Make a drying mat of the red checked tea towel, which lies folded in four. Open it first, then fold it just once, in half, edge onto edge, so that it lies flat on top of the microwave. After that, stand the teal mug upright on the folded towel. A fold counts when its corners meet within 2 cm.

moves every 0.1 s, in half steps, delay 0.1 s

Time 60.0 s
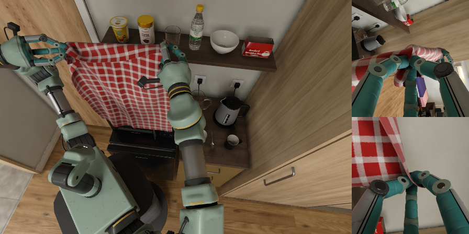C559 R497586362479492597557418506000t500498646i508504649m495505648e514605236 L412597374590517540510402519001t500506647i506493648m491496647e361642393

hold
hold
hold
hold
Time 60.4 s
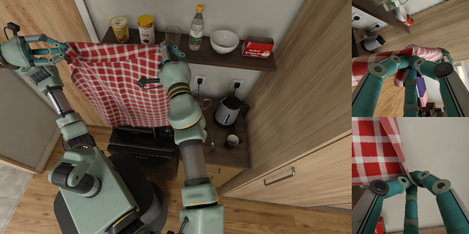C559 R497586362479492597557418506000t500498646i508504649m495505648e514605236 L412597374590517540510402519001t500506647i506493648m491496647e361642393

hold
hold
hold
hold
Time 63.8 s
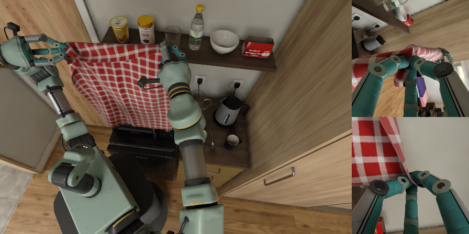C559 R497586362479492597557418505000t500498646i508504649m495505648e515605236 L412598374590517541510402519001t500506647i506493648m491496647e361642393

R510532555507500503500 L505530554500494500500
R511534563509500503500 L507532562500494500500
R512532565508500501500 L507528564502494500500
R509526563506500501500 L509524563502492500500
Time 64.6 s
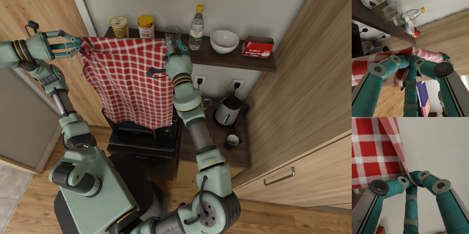C559 R501596384479486597558419501000t500498646i508504649m495505648e527617258 L415607395586517547508402520001t500506647i506493648m491496647e359658399

R511512571 L508510570500492500500
R511512571 L510510569500492500500
R510512569502500502500 L510510569502492500500
R508512568504500501500 L510512567502492500500
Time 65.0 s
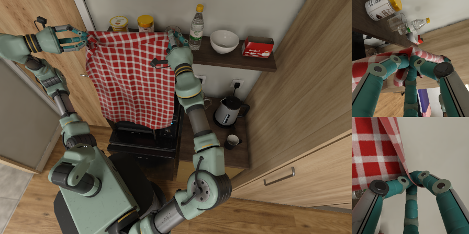C559 R502598397479486597558419501000t500498646i508504649m495505648e525620271 L416609408584517551508402521001t500506647i506493648m491496647e358664400

R508514566506500501500 L508512568502492500500
R508516566508500501500 L508514566500492500500
R510520565509500503500 L508518566500490500500
R509528561509500503500 L509528561500490500500
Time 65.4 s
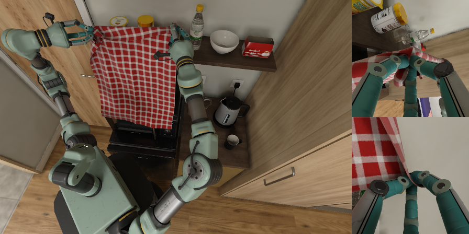C559 R504601409479484596559419499000t500498646i508504649m495505648e523627283 L418612421582517555507402521001t500506647i506493648m491496647e356668400

R508540555509500503500 L507538554500490500500
R505552538 L505552538502492500500
R502560522 L502558522502492500500
R501554506 L499554508m538521463
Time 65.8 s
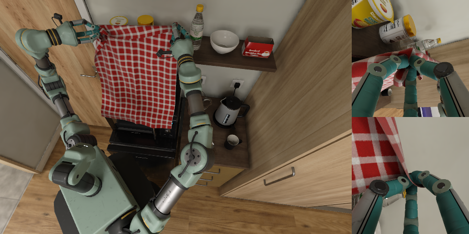C559 R506609421479479595560420496000t500498646i508504649m495505648e523640296 L419620432578517560506402521001t500506647i506493648m491495647e350676397

R500542500 L500540498
R501524496 L499522496500498500500
hold
L500500498
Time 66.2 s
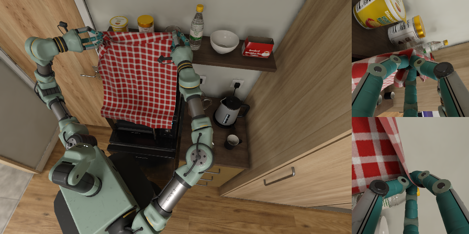C559 R506616422479479595560420495000t500498646i508504649m495505648e526645297 L420627433577517561505402521001t500506647i506493648m491495647e345680394

R499498496
hold
hold
hold
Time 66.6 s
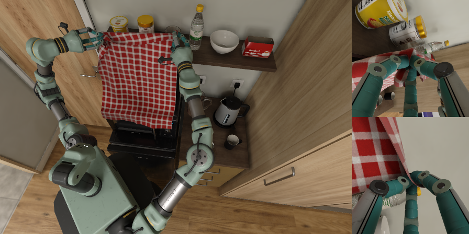C559 R506616422479479595560420495000t500498646i508504649m495505648e526646297 L420628433577517562505402521001t500506647i506493648m491495647e345680394

R499496492 L499494492
L501494492
hold
R499496494
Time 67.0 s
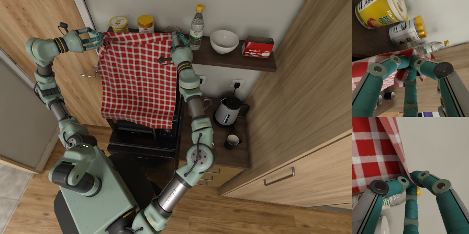C559 R506616422479479595560420495000t500498646i508504649m495505648e526646297 L419627433577517562505402521001t500506647i506493648m491495647e345680394

hold
hold
hold
hold
hold
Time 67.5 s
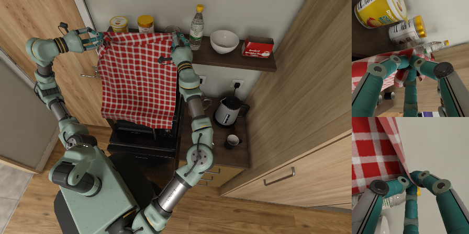C559 R506616422479479595560420495000t500498646i508504649m495505648e526646297 L420627433577517562505402521001t500506647i506493648m491495647e345680394

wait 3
R501484496 L499484496
R501470496 L501470496
R504454497 L504452497500502500500
R504444497 L506442499
R506438497 L506436499
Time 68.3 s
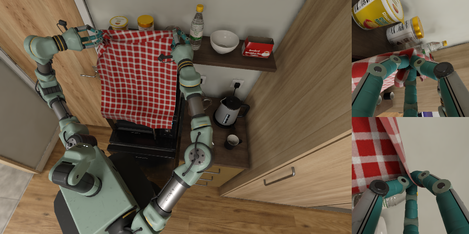C559 R506612422479479595560420495000t500498646i508504649m495505648e524642297 L420624433577517561505402521001t500506647i506493648m491495647e348678396

R506434497502502502500 L506434499500502498500
R506434497 L506432499
R506436497 L506436499
R504452499 L506452501
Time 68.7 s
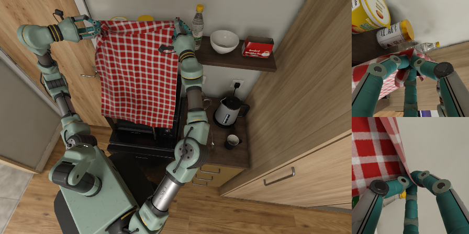C559 R507602423479478595560420495000t500498646i508504649m495505648e516635298 L421613434578517560505402522001t500506647i506493648m491495647e357670401

R502476500 L505476503
R502512500 L502510502
R500538498 L500536500
R501556496 L499554496502498500500
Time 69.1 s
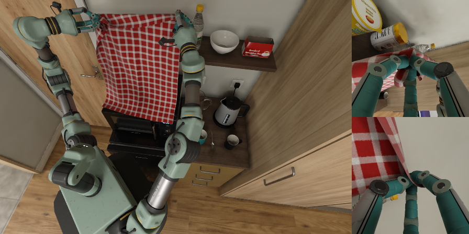C559 R508597424480478595560420494000t500498646i508504649m495505648e510633301 L422608435578517560505402522001t500506647i506493648m491495647e362666403

R499562494 L499558494500498500500
R501562492 L499560494500498500500
R499560492500500498500 L499560494500498500500
R499560492 L499560494
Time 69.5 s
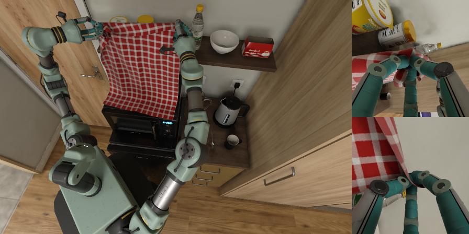C559 R508607424480478595560420494000t500498646i508504649m495505648e519639299 L422619435577517561505402522001t500506647i506493648m491495647e354674400

R497560494 L499560494500498500500
R497560494 L499558494
R499558494 L499556496e455530465
R501548494498500500500 L499548496e465524472
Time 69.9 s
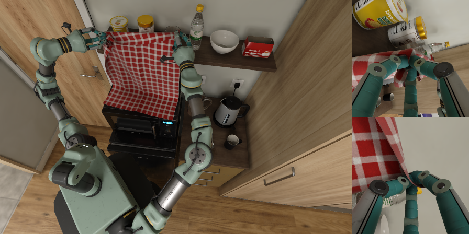C559 R508618424480478596560420495000t500498646i508504649m495505648e526648298 L422629435577517562504402521001t500506647i506493648m491495647e344680393

R501536494 L499536496500498500500e476520480
R499518494 L499518494
L499506494
hold
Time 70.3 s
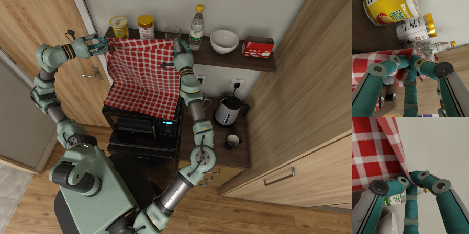C559 R508626424480479596560420495000t500498646i508504649m495505648e529654298 L422637435576517563504402522001t500506647i506493648m491495647e339684389

hold
hold
hold
L499496496
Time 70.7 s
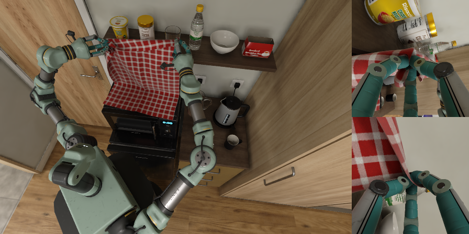C559 R508626424480479596560420495000t500498646i508504649m495505648e530654298 L422637435576517563504402522001t500506647i506493648m491495647e339684388

R499498496 L500496498
hold
hold
hold
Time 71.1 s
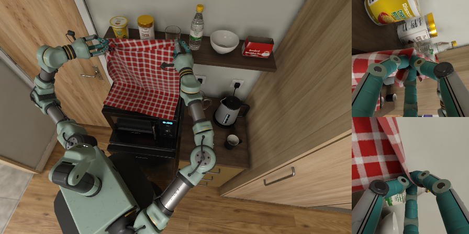C559 R508626424480479596560420495000t500498646i508504649m495505648e529654299 L422637435576517563504402522001t500506647i506493648m491495647e339684388

hold
hold
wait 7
R499512496 L499512496
R501530496 L499530496502500500500
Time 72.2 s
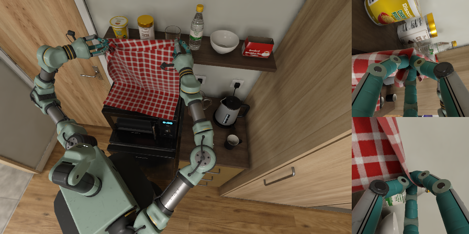C559 R508626424480479596560420495000t500498646i508504649m495505648e529654299 L422637435576517563504402522001t500506647i506493648m491495647e339684389

R502554498 L500552498504500497500
R502566498 L502566498
R500574498502498500500 L502574500503500495500
R502576498 L502576498503500495500e465542453
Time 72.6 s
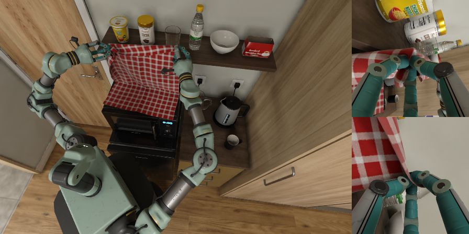C559 R508635424480480596560420495000t500498646i508504649m495505648e532662299 L422647436576515563503402520001t500506647i506493648m491495647e334688383

R502576498 L502576498505500495500e472542456
R502576498 L502574498505500495500e477540459
R502576498 L502576500505498495500e479540461
R502576498 L500576500e484536464
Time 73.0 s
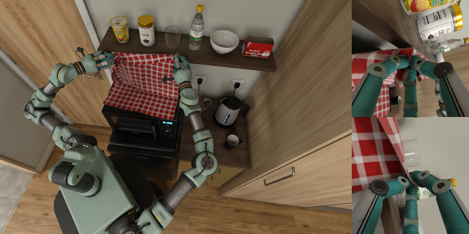C559 R509649425479479596560420495000t500498646i508504649m495505648e534676300 L423660436576511563500402518001t500506647i506493648m491495647e328695375

R502574502 L501574506504498497500e489536472
R503570506498500500500 L503570516
R504566509494500499500 L507566529502500498500
R505562515491500497500 L509560541
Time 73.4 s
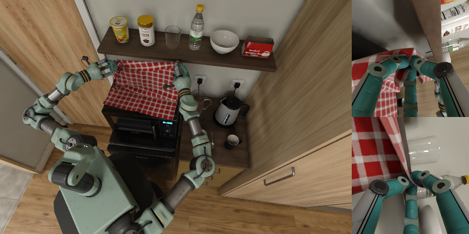C559 R509662426479479596560420496000t500498646i508504649m495505648e534688301 L423673438576509564498401516001t500506647i506493648m491495647e326701369

R505558517491498497500 L510556547
R507556519491500497500 L510556547500500502500
R507558517489500498500 L510556547497502505500
R507556517486500499500 L510556545494504509500
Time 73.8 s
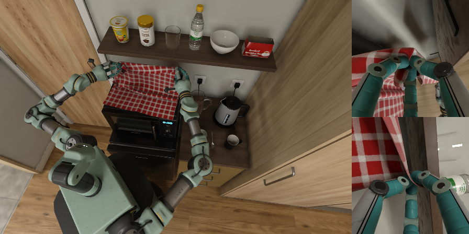C559 R511673429479485597558419500000t500498646i508504649m495505648e533691302 L425684447576509564498401516001t500506647i506493648m491495647e326703370

R505560515483500497500 L510556543488504514500
R504558509483500497500 L508556535487506517500e513470530
R498558488483500497500 L500552512488508522500
R492552465485500497500 L493544483490510524500
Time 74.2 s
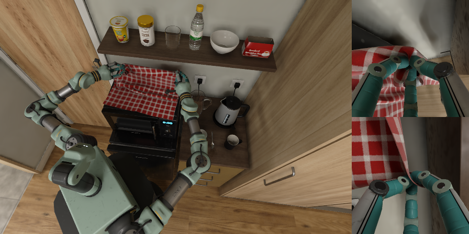C559 R511684433478494597557418508000t500498646i508504649m495505648e531690304 L427694455577519561506403522001t500506647i506493648m491495647e328699374

R486546444487500496500 L487536460493512528500
R482542434487500496500e539500458 L484530446493514528500
R482542430487500498500e537500459 L482530442493514528500
R482540434489500498500e534492462 L484530444493514528500
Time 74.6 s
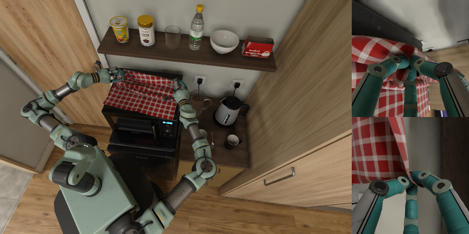C559 R509693424479503598555418514000t500498645i508504649m495505648e536691298 L425702449577534554523406526001t500506647i506493648m491495647e327696373

R484534446491500497500e525500469 L486526456492510524500
R489526459493500497500 L490520467495508517500
R494512477 L495508481
L498502488499504504500
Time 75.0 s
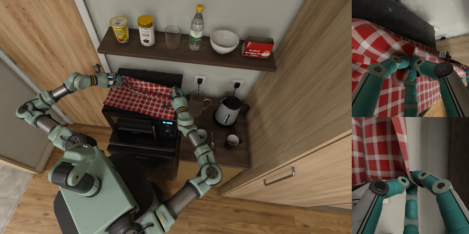C559 R507699416479508597554418518000t500498645i508504649m495505648e542691292 L423707442575546548537411528001t500506647i506493648m491495647e324693370

L499498494
hold
R499496496
hold
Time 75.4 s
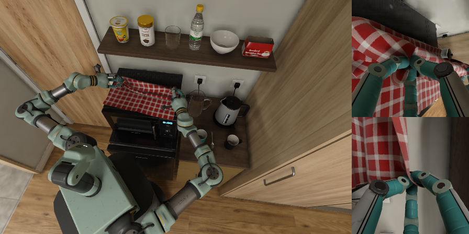C559 R506700415479508597554418519000t500498645i508504649m495505648e542691291 L422707441575547546538412528001t500506647i506493648m491495647e324692369

hold
R499472496502500502500 L498474486501498494500e502510500
R499444496504500501500 L498450476502496487500
R501406496509500503500 L495420462505492481500
R501386494511500504500 L496402454506490477500
R501374494513500504500 L495390450505490473500e490516479
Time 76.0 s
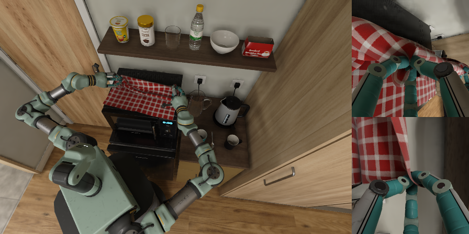C559 R507693416479506598555418517000t500498645i508504649m495505648e543687291 L422701438577542548532410528001t500506647i506493648m491495647e323694368

R501372494515500503500 L495386450505492473500e496516489
R501370494513500502500 L495382458504494477500e503506504
R499372492511500502500 L496380466505496483500e507490517
R498370490511500502500 L497376474504498489500e514480534
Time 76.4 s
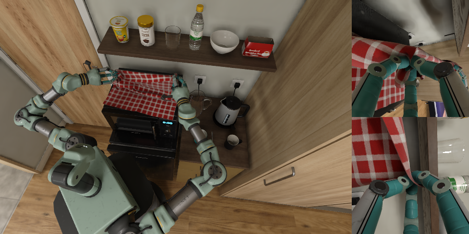C559 R507671415479498598557418511000t500498645i508504649m495505648e543676291 L421682431579529554517405526001t500506647i506493648m491495647e322696364

R498372488509500503500 L498374476505500491500
R500372486509500503500 L498372478505500493500
R500370486508500501500 L498370480
R500372486508500501500 L498370480505500495500
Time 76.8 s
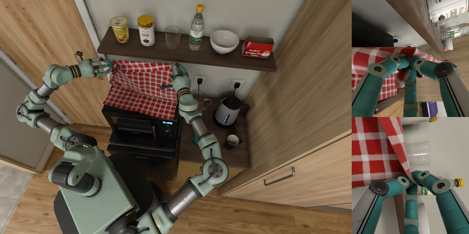C559 R507649414479493597558418507000t500498645i508504649m495505648e540661289 L421661427580523555511404524001t500506647i506493648m491495647e325691371

R497372484508500501500e475442496 L498370480505500495500e551456570
R497372480509500503500e459408487 L498372476505500493500e560460577
R495374474e456402479 L497374470503502493500e578458586
R495372462 L495382462503504495500e600456594
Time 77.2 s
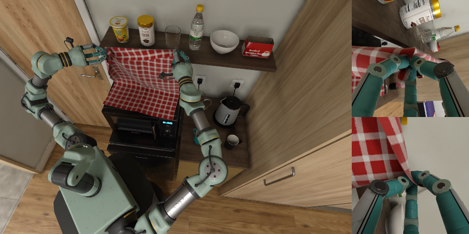C559 R507629412479488597558419503000t500498646i508504649m495505648e536649287 L421639424581520556508403522001t500506647i506493648m491495647e333683382

R491376449 L492390453502506498500e626452604
R491392441 L490394443502508498500e639436595
R493392436 L493392436500508500500e628410569
R494388432500500500500 L496388430500510500500
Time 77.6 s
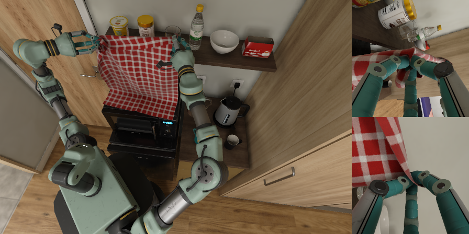C559 R505609406479487597558419502000t500498646i508504649m495505648e528630280 L419620418583517553507402521001t500506647i506493648m491495647e352675399

R491388428498500500500 L493386426500508502500
R487400415 L487400413500510500500e527396481
R485418401498500498500 L483420402502510498500e503414469
R484448385496500499500 L480448388503510495500
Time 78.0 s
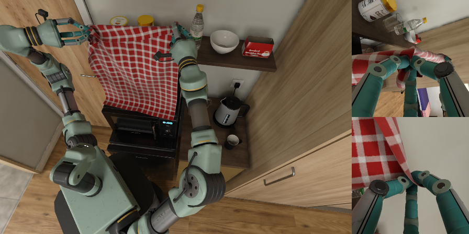C559 R504591395479488597559419503000t500498646i508504649m495505648e518614268 L419602406586518548509403521001t500506647i506493648m491495647e366656402

R484472377496500499500 L483470379503508495500
R487500378496500499500 L487498378503508495500
R488526388496500499500 L488524388501508496500
R491544416 L492544418502506498500
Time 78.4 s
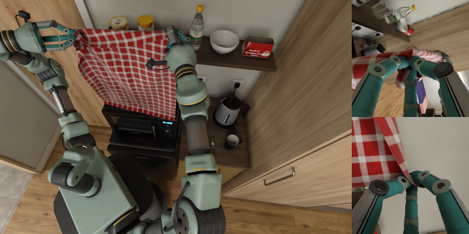C559 R501584375479490597558419504000t500498645i508504649m495505648e515607249 L415596387589515544507402519001t500506647i506493648m491495647e365646396

R494552452 L494554452e483528505
R495542481 L497542482e483530507
R497524496 L497524494
L498506498
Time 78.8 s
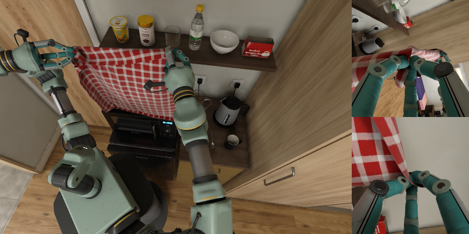C559 R500592364479491597558418505000t500498645i508504649m495505648e522610238 L414604376590514542506402518001t500506647i506493648m491495647e362648397

hold
hold
hold
hold
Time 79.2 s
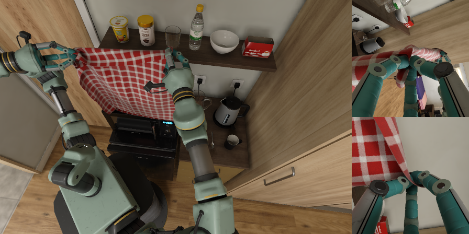C559 R500593365479491597557418505000t500498645i508504649m495505648e523610238 L414605377590514541507402519001t500506647i506493648m491495647e362649397

hold
L499498496
hold
hold
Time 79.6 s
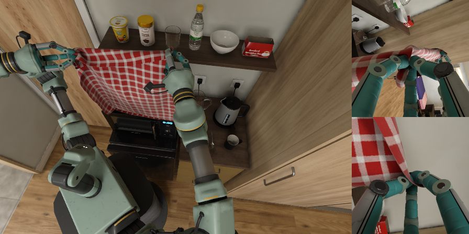C559 R500593364479491597557418505000t500498645i508504649m495505648e523610238 L414605376590514541507402518001t500506647i506493648m491495647e362649397

hold
hold
hold
hold
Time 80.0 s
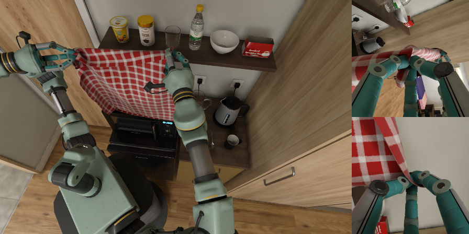C559 R500593365479491597557418505000t500498645i508504649m495505648e523610238 L414605376590514541507402518001t500506647i506493648m491495647e362649397

hold
hold
hold
hold
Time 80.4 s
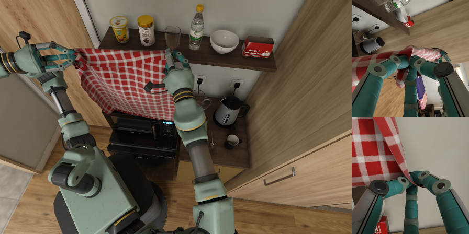C559 R500593365479491597557418505000t500498645i508504649m495505648e523610238 L414605376590514541507402518001t500506647i506493648m491495647e362649397

hold
hold
hold
hold
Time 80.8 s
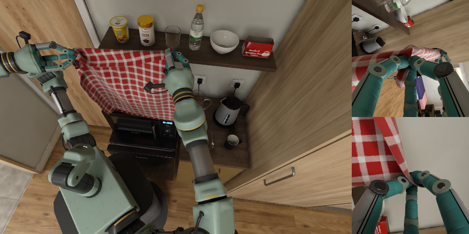C559 R500593365479491597557418505000t500498645i508504649m495505648e523610238 L414605376590514541507402518001t500506647i506493648m491495647e362649397

hold
hold
hold
hold
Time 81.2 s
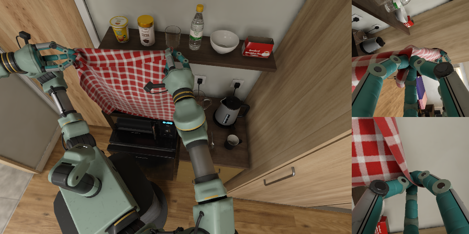C559 R500593365479491597557418505000t500498645i508504649m495505648e523610238 L414605376590514541507402518001t500506647i506493648m491495647e362649397

hold
hold
hold
hold
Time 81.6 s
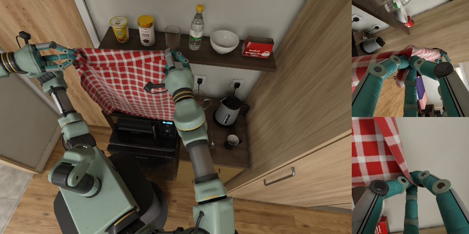C559 R500593365479491597557418505000t500498645i508504649m495505648e523610238 L414605376590514541507402518001t500506647i506493648m491495647e362649397

hold
hold
hold
hold
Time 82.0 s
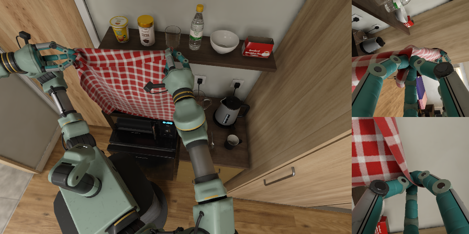C559 R500593365479491597557418505000t500498645i508504649m495505648e523610238 L414605376590514541507402518001t500506647i506493648m491495647e362649397

hold
R499486494 L499484494502502498500
R499472492 L498470490
R498454488 L498454488503504495500
R498444486 L498444486503504493500
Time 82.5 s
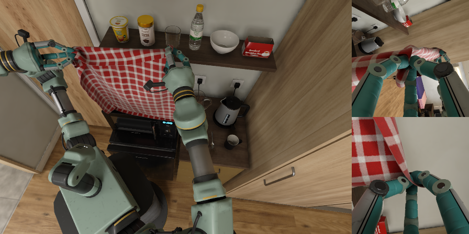C559 R500591365479491597558418505000t500498645i508504649m495505648e521609238 L414602376590513541506402518001t500506647i506493648m491495647e362648396

R497436482 L498438486503504493500
R497438484 L497436484505504493500
R498446486 L498446488503504493500
R500460490 L500460490503502493500
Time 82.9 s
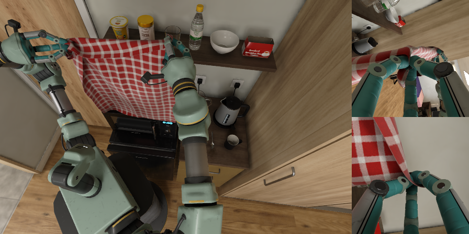C559 R500580362478491597557418506000t500498645i508504649m495505648e510603236 L414591374592509538503401516001t500506647i506493648m491495647e364640394

R501476492 L501476494
L501488494502500498500
hold
hold
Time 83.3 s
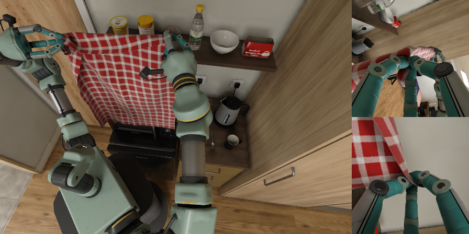C559 R500577362478491597557418506000t500498645i508504649m495505648e507601237 L414588374592507538501401516001t500506647i506493648m491495647e365639393

hold
hold
hold
hold
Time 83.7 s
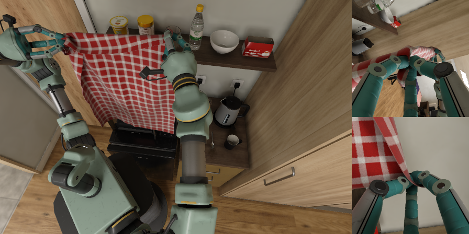C559 R500577362479491597557418505000t500498645i508504649m495505648e507601236 L414588373592507538501401515001t500506647i506493648m491495647e365639393

L497498496
hold
hold
hold
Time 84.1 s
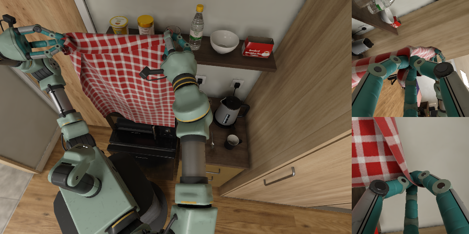C559 R500577362479491597557418505000t500498645i508504649m495505648e507601236 L414589374592507538501401515001t500506647i506493648m491495647e365639393

hold
hold
hold
hold
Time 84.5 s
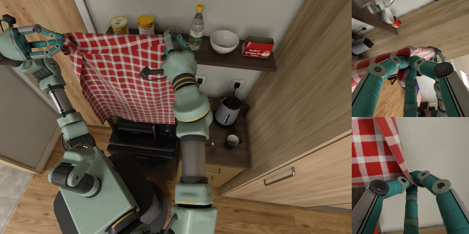C559 R500577362479491597557418505000t500498645i508504649m495505648e507601236 L414589374592507538501401515001t500506647i506493648m491495647e365639393

hold
hold
hold
hold
